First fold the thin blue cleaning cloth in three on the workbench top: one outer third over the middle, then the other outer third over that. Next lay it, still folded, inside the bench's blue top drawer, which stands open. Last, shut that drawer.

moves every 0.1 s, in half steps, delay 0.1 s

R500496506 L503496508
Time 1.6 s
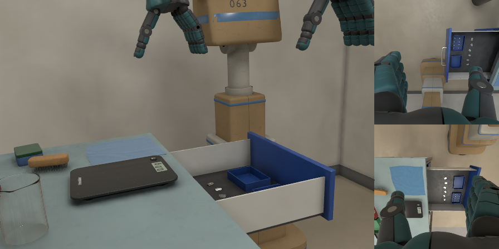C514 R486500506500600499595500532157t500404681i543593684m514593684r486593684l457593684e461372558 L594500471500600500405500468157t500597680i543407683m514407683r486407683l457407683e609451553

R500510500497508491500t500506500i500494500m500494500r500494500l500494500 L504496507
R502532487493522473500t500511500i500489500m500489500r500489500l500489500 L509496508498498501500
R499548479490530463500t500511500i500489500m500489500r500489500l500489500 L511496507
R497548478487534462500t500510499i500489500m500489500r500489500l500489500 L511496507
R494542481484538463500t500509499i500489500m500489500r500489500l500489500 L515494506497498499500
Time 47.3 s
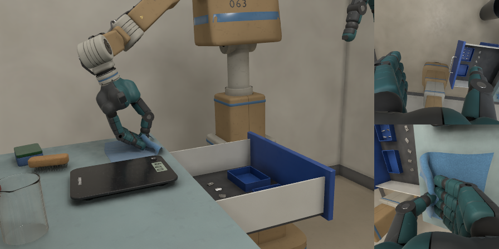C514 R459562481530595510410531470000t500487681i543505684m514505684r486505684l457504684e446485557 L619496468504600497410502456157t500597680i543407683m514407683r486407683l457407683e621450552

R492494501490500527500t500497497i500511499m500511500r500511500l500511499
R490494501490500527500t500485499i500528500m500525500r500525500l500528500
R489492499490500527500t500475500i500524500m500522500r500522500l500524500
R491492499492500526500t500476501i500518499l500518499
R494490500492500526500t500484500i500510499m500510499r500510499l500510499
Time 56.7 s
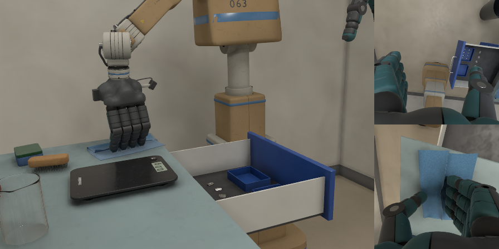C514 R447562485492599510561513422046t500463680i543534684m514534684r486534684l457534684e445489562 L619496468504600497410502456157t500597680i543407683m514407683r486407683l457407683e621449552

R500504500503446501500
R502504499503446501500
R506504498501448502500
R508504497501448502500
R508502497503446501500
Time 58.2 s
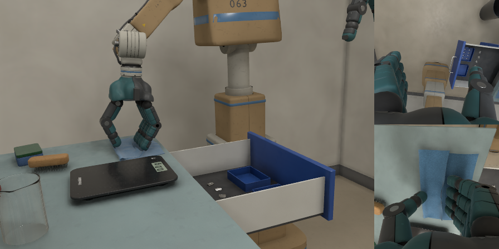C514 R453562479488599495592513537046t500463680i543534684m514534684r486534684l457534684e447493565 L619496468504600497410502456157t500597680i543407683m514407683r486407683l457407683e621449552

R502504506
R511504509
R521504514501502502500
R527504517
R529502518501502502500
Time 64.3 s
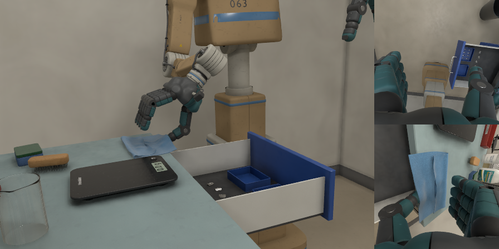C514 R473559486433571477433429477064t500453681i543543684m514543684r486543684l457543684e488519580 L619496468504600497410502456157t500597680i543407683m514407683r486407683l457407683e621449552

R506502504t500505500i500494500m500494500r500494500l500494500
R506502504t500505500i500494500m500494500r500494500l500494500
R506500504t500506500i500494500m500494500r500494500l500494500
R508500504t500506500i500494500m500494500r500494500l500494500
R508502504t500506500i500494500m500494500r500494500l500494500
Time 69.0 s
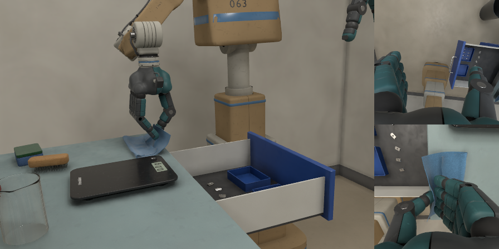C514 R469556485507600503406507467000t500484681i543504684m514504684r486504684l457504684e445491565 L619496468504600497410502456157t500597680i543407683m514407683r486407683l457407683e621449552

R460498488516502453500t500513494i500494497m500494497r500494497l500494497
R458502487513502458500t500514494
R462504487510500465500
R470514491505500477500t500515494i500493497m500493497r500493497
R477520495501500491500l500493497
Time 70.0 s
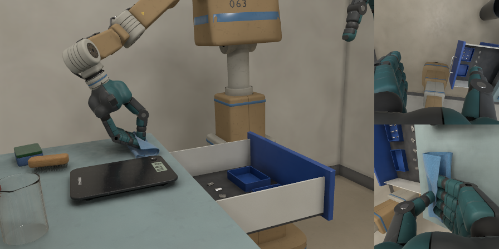C514 R457561481542590514415544471000t500485680i543504684m514504684r486504684l457504684e448482552 L619496468504600497410502456157t500597680i543407683m514407683r486407683l457407683e621450552

Rm500491496r500491496
Rt500520491i500491496l500491496
hold
Rt500521490
Rm500490496r500490496
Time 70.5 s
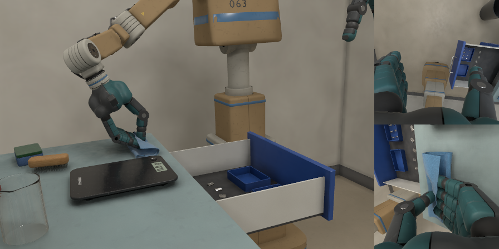C514 R457561481541590514415544471000t500485680i543504684m514504684r486504684l457504684e448482552 L619496468504600497410502456157t500597680i543407683m514407683r486407683l457407683e621450552

R497494503496500508500t500517492i500495497m500495497r500495497l500495497
R492492503492500521500t500500497i500510499m500512500r500512500l500510499
R490488501489500531500t500483500i500520500m500530503r500530503l500520500
R490488501487502536500t500478501i500525500m500525501r500525501l500525500
R489490499485502539500t500478502m500515500r500515500
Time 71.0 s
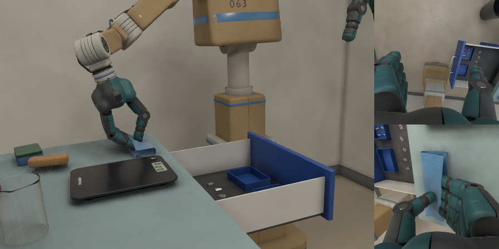C514 R454560480522597508408523469021t500477680i543523685m514523685r486523685l457523685e444485559 L619496468504600497410502456157t500597680i543407683m514407683r486407683l457407683e621450552

R491490499485500539500i500511499m500511499r500511499l500511499
R491490497487498536500
R489492499490500533500t500496500
R491490499490500528500
R494490500492500521500
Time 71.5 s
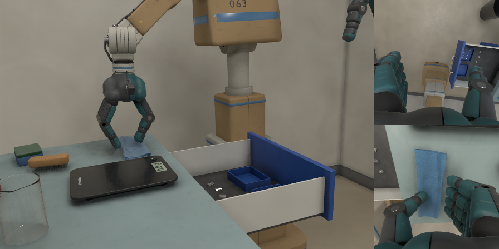C514 R451559479489599496406489468045t500463681i543534684m514534684r486534684l457534684e444490565 L619496468504600497410502456157t500597680i543407683m514407683r486407683l457407683e621449552

R494492502496500514500
R499494503497500505500
hold
hold
R525490511504504486500
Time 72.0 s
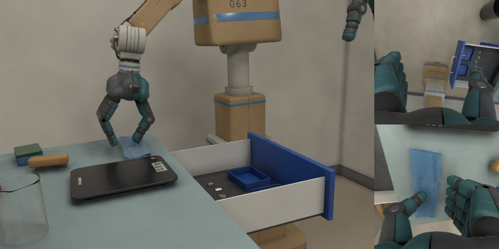C514 R450558478484598494407483468046t500463681i543534684m514534684r486534684l457534684e445491565 L619496468504600497410502456157t500597680i543407683m514407683r486407683l457407683e621449552

R546484518510506472500
R555480520510506467500
R552484518510508467500
R543502515508506474500
R527518510505504484500
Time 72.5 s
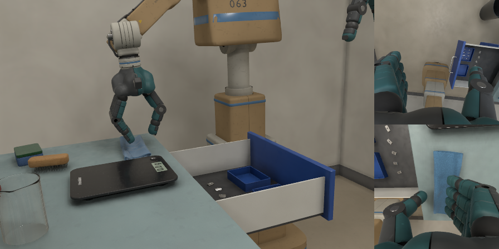C514 R463557482509600502404510474046t500463681i543534684m514534684r486534684l457534684e443488564 L619496468504600497410502456157t500597680i543407683m514407683r486407683l457407683e621449552

R513528506503502491500
R506528504
R501516504
hold
hold
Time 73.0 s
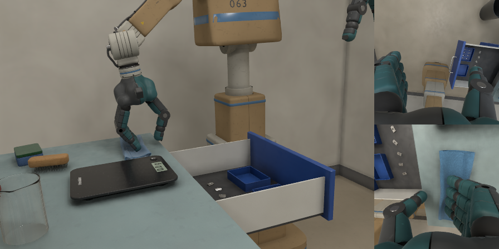C514 R465562483513599503404513475045t500463681i543534683m514534683r486534683l457534683e445490564 L619496469504600497410502456157t500597680i543407683m514407683r486407683l457407683e621449552

Ri500501500m500501500r500501500l500501500
R502504506502496499500
R501504508502480499500
R498504513501462497500
R497504516501452497500
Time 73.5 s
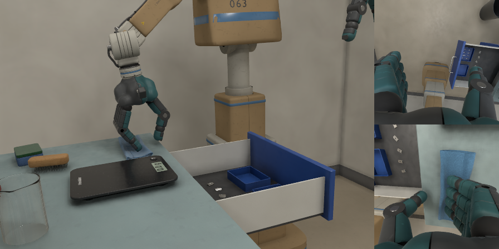C514 R464562483512599504407513465045t500463681i543534683m514534683r486534683l457534683e446491564 L619496469504600497410502456157t500597680i543407683m514407683r486407683l457407683e621449552

R496504514502450499500i500502501m500502501r500502501
R496504514502450499500l500502501
R496504514504450499500
R494504513504450499500
R494504513504450499500
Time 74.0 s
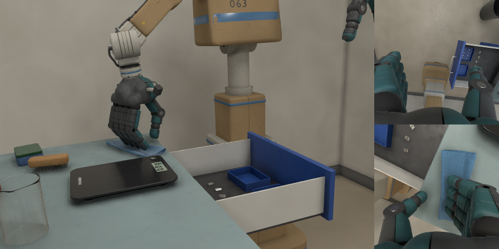C514 R463562485508599509436512424046t500463681i543534684m514534684r486534684l457534684e447491563 L619496468504600497410502456157t500597680i543407683m514407683r486407683l457407683e621449552

R492504513504450499500
R491504511504450499500
R490504509504450499500
R492504509504450499500
R492504509502450499500
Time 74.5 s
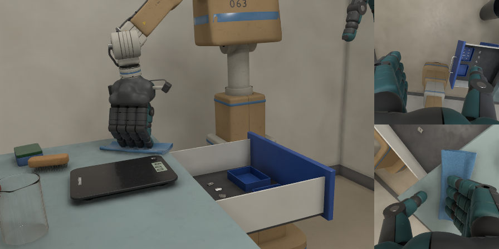C514 R460562487504599512477513404046t500463681i543535684m514535684r486535684l457535684e448491562 L619496468504600497410502456157t500597680i543407683m514407683r486407683l457407683e621449552

R492504507503450501500
R491504505503450501500
R491504503504450501500
R491504503504450501500
R492504503503454501500
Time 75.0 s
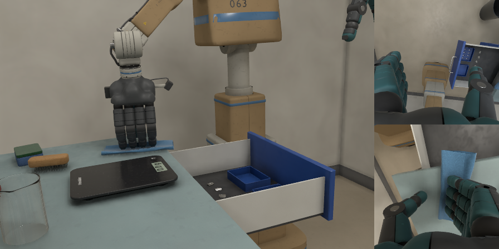C514 R457562486497599513522513403046t500463681i543534684m514534684r486534684l457534684e448492561 L619496468504600497410502456157t500597680i543407683m514407683r486407683l457407683e621449552

R495502504503472501500
R498498507503490501500
R500482506503498501500
R502464506i500500501m500500501r500500501
R501456504i500499500m500499500r500499500l500499500
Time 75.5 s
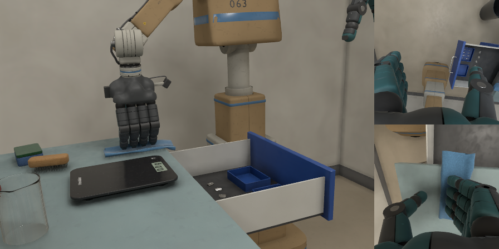C514 R457560486496599513534513407047t500463681i543535684m514535684r486535684l457535684e448491562 L619496468504600497410502456157t500597680i543407683m514407683r486407683l457407683e621449552

R499464504
R501480504
R501490504
hold
hold
R519492506489526499500t500498500i500502500m500502500r500502500l500502500
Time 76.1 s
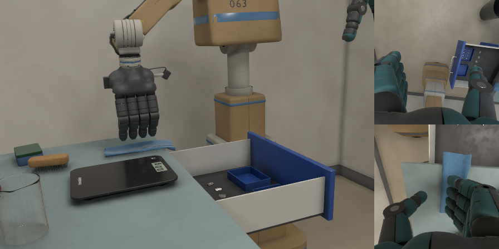C514 R457555487495599513534514407046t500463681i543535684m514535684r486535684l457535684e446489561 L619496468504600497410502456157t500597680i543407683m514407683r486407683l457407683e621449552

R537490511478552499500t500492500i500507500m500507500r500507500l500507500
R543490515474562498500t500489500i500511500m500511500r500511500l500511500
R545490515474564498500
R546492510475562500500
R545496508474560504500
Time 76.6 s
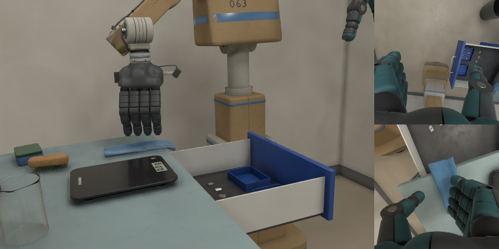C514 R466553488498600495486494401064t500454681i543544684m514544684r486544684l457544684e441491572 L619496469504600497410502456157t500597680i543407683m514407683r486407683l457407683e621449552

R544498505473560509500
R543500503473560513500t500498500
R540506501472560518500
R537512498473558520500
R532520496475556525500
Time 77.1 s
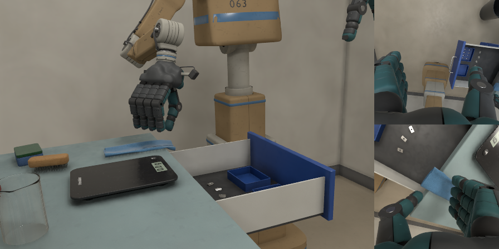C514 R477554488478594476438467428068t500452681i543545684m514545684r486545684l457545684e460509579 L619496468504600497410502456157t500597680i543407683m514407683r486407683l457407683e621449552

R528528495477554533500
R525532494478552537500
R521534493478550537500
R506540492482532533500
R487542492488514527500
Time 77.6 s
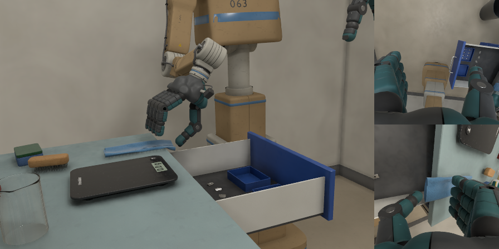C514 R482563485441578478428437472069t500451681i543546684m514546684r486546684l457546684e494519579 L619496468504600497410502456157t500597680i543407683m514407683r486407683l457407683e621449552

R470528491494504515500
R463508489
R468494492
R480488496
R489476499
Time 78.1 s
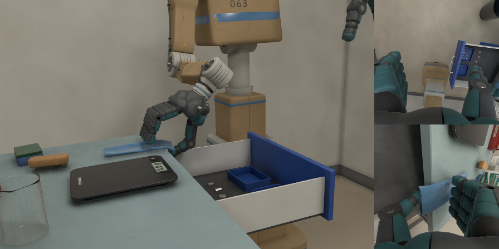C514 R475568483433571477433429478069t500451681i543546684m514546684r486546684l457546684e492518577 L619496468504600497410502456157t500597680i543407683m514407683r486407683l457407683e621449552

R496470501
R501466502
R501464502
R501476502
hold
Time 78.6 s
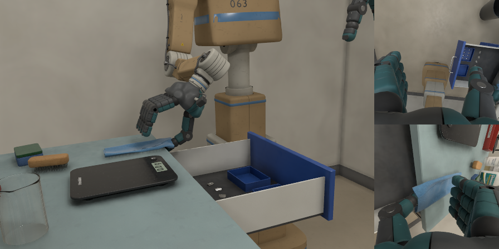C514 R474560482433571477433430477069t500451681i543546684m514546684r486546684l457546684e489518576 L619496468504600497410502456157t500597680i543407683m514407683r486407683l457407683e621449552

R501496504
hold
Rt500503500i500497500m500497500r500497500l500497500
R503498503t500505500i500494500m500494500r500494500l500494500
R506500504
R506500504t500505500i500494500m500494500r500494500l500494500
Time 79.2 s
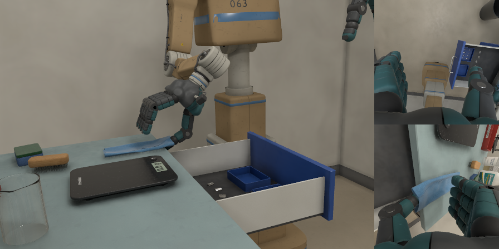C514 R474560482433571477433429477063t500453681i543542684m514542684r486542684l457542684e490518576 L619496468504600497410502456157t500597680i543407683m514407683r486407683l457407683e621449552

R506502504t500505500i500494500m500494500r500494500l500494500
R506502504t500505499i500494499m500494499r500494499l500494499
R506502504t500505499i500494499m500494499r500494499l500494499
R506500504t500505500i500494500m500494500r500494500l500494500
R506500504t500505500i500495500m500495500r500495500l500495500
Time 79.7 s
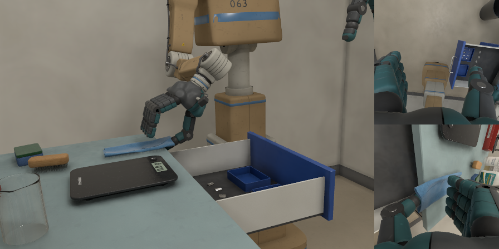C514 R475562483433571477433429477049t500459680i543534683m514534683r486534683l457534683e491518577 L619496468504600497410502456157t500597680i543407683m514407683r486407683l457407683e621449552

R506502504t500505500i500495500m500495500r500495500l500495500
R506502504t500505500i500495500m500495500r500495500l500495500
R506500504t500505500i500495500m500495500r500495500l500495500
R506500504t500505500i500495500m500495500r500495500l500495500
R506500504t500505500i500495500m500495500r500495500l500495500
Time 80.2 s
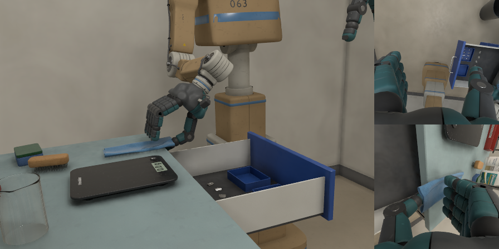C514 R477563483433571477433429477035t500465680i543526683m514526683r486526683l457526683e492518577 L619496468504600497410502456157t500597680i543407683m514407683r486407683l457407683e621449552

R506500504t500505500i500495500m500495500r500495500l500495500
R506500504t500505500i500495500m500495500r500495500l500495500
R506498504t500504500i500495500m500495500r500495500l500495500
R506498504t500504500i500495500m500495500r500495500l500495500
Rt500504500i500495500m500495500r500495500l500495500
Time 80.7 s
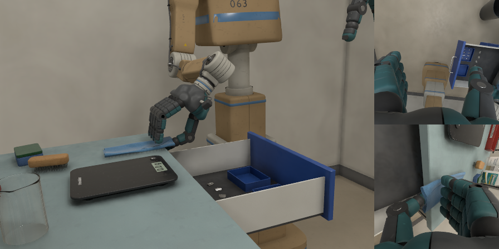C514 R478564483433571477433429477022t500471680i543519683m514519683r486519683l457519683e494519578 L619496468504600497410502456157t500597680i543407683m514407683r486407683l457407683e621449552

R506496504t500504500i500495500m500495500r500495500l500495500
R506496504t500504500i500495500m500495500r500495500l500495500
R506496504t500504500i500495500m500495500r500495500l500495500
Rt500504500i500495500m500495500r500495500l500495500
R503496503t500504500i500495500m500495500r500495500l500495500
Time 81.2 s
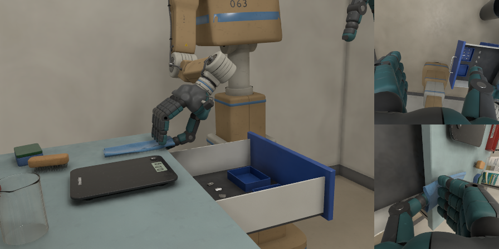C514 R479564484433571477433429477010t500476680i543512683m514512683r486512683l457512683e494519578 L619496468504600497410502456157t500597680i543407683m514407683r486407683l457407683e621449552

R503496503t500504500i500495500m500495500r500495500l500495500
R503496503t500504500i500495500m500495500r500495500l500495500
Rt500504500i500495500m500495500r500495500l500495500
Rt500504500
Rt500504500
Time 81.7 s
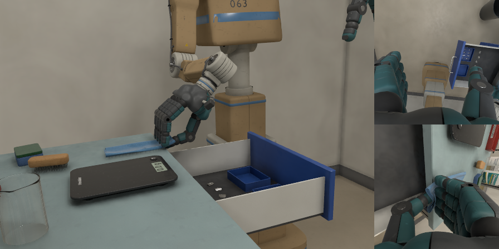C514 R479564484433571477433429477000t500480680i543505684m514505684r486505684l457505684e495519578 L619496468504600497410502456157t500597680i543407683m514407683r486407683l457407683e621449552

Rt500505500
hold
R501492502t500508497i500496498m500496498r500496498l500496498
R499476503t500517492i500492496m500492496r500492496l500492496
R496456501t500524488i500489495m500489495r500489495l500489495
R496446501500498500500
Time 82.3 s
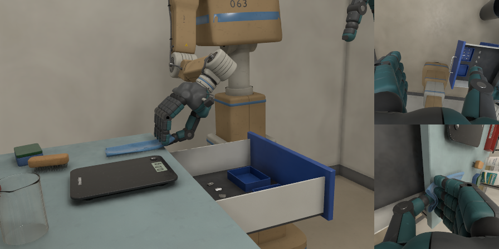C514 R479560484433571477433429477000t500483680i543504684m514504684r486504684l457504684e494519578 L619496468504600497410502456157t500597680i543407683m514407683r486407683l457407683e621449552

R496444501500494500500
R497442503500486500500
R495440504501476502500
R496436506501468502500
R499432504500466500500
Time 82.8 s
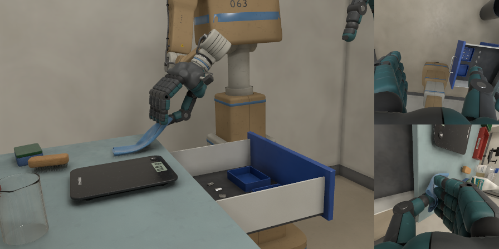C514 R478544484438571466438429466000t500483680i543504684m514504684r486504684l457504684e487519581 L619496468504600497410502456157t500597680i543407683m514407683r486407683l457407683e621449552

R501432504498466501500
R505434503500464500500
R509438501500462500500
R513444500500462500500
R517452501500462500500
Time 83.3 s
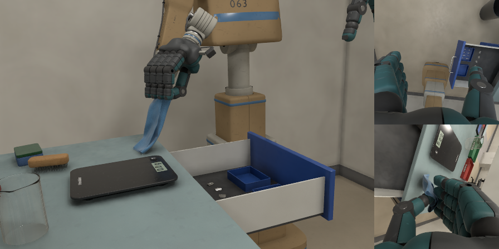C514 R479529483452571448451429448000t500483680i543504684m514504684r486504684l457504683e477517585 L619496468504600497410502456157t500597680i543407683m514407683r486407683l457407683e621449552

R522458497500462500500
R530466494500462500500
R533476491500462500500
R536486488500462500500
R540492487500460500500
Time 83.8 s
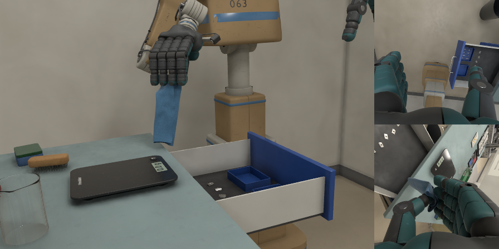C514 R488521481475571434476429434000t500483680i543504684m514504684r486504684l457504683e461511585 L619496468504600497410502456157t500597680i543407683m514407683r486407683l457407683e621449552

R541498484499460498500
R539504483499462498500
R535512478499462498500
R532518475499460498500
R526528470499460498500
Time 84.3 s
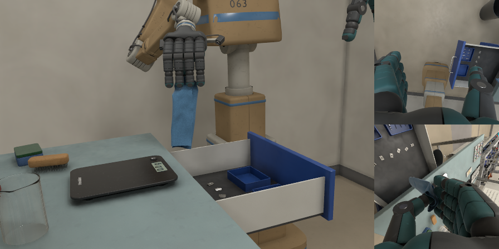C514 R498523475500571429501429429000t500483680i543504684m514504684r486504684l457504683e452506585 L619496468504600497410502456157t500597680i543407683m514407683r486407683l457407683e621449552

R520536466499460498500
R515542463501460497500
R511540465499464498500
R505524477499478498500
hold
